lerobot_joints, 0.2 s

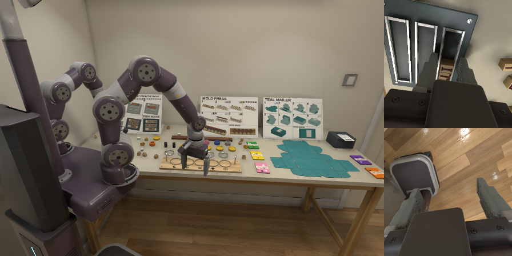R joints 42 -2 38 109 1 35 -42, 285 -387 146, 0 1 -100, 0 -100 -1, 94. L joints 2 21 34 111 0 14 110, 366 198 37, 0 0 -100, 92 38 0, 36. Torso joints 682. Base. Camera -384 -703 674, 82 41 -41, 45 -89 1
{"right_j1.pos": 41.7, "right_j2.pos": -1.7, "right_j3.pos": 37.6, "right_j4.pos": 109.2, "right_j5.pos": 0.5, "right_j6.pos": 35.1, "right_j7.pos": -42.1, "right_grip.pos": 100, "left_j1.pos": 1.8, "left_j2.pos": 21.1, "left_j3.pos": 34.4, "left_j4.pos": 110.9, "left_j5.pos": 0.3, "left_j6.pos": 13.6, "left_j7.pos": 110.4, "left_grip.pos": 38, "t1.pos": 682.4, "forward.pos": 0.0, "left.pos": 0.0, "turn_left.pos": 0.0}

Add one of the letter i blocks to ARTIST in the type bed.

{"right_j1.pos": 41.7, "right_j2.pos": -1.7, "right_j3.pos": 37.6, "right_j4.pos": 109.2, "right_j5.pos": 0.6, "right_j6.pos": 35.1, "right_j7.pos": -42.2, "right_grip.pos": 100, "left_j1.pos": 1.9, "left_j2.pos": 20.2, "left_j3.pos": 34.0, "left_j4.pos": 111.4, "left_j5.pos": 1.0, "left_j6.pos": 14.5, "left_j7.pos": 109.7, "left_grip.pos": 38, "t1.pos": 682.5, "forward.pos": 0.0, "left.pos": 0.0, "turn_left.pos": 0.0}
